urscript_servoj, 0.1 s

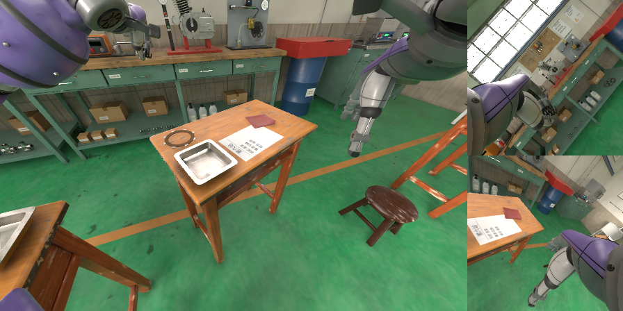R joints 138 30 -66 116 -109 108 -103, 511 -48 957, 0 0 -100, 100 0 0, 96, tips 15 -12 123, 21 106 124, 4 106 125, -13 107 122. L joints 129 78 -62 112 32 -85 46, 578 486 1033, 37 51 -78, -74 -35 -58, 19, tips 15 -28 124, 24 -62 126, 7 -63 126, -10 -43 56. Torso joints 213. Head 25 42. Camera 218 36 1100, 67 32 -66, 43 -90 0
servoj([2.4085, 0.5298, -1.1506, 2.0167, -1.8940, 1.8786, -1.7938]) # right
rq_move(0) # right
set_thumb([0.015, -0.012, 0.123]) # right
set_index([0.021, 0.106, 0.124]) # right
set_middle([0.004, 0.106, 0.125]) # right
set_ring([-0.013, 0.107, 0.122]) # right
servoj([2.2583, 1.3556, -1.0798, 1.9463, 0.5507, -1.4863, 0.8019]) # left
rq_move(203) # left
set_thumb([0.015, -0.028, 0.124]) # left
set_index([0.024, -0.062, 0.126]) # left
set_middle([0.007, -0.063, 0.126]) # left
set_ring([-0.010, -0.043, 0.056]) # left
set_torso([0.213])
set_head([0.4445, 0.7264])

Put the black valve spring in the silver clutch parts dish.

servoj([2.2408, 1.3925, -1.0539, 2.0059, 0.7251, -1.4465, 0.7531]) # left
rq_move(243) # left
set_thumb([0.017, -0.048, 0.118]) # left
set_index([0.021, -0.051, 0.122]) # left
set_middle([0.006, -0.053, 0.122]) # left
set_head([0.4462, 0.7272])
